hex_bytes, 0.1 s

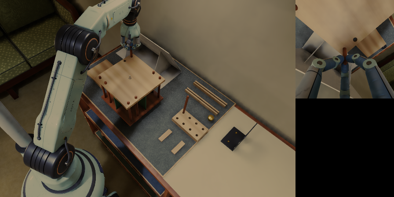R -82 758 818, -3 100 3, -85 -4 52, 7, tips 0 -10 146, 10 5 147, -10 6 147. Base. Camera 1876, 0 83 56, 100 0 0

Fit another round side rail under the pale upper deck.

80380284B800800800FFF800800800800800800800800800800800800
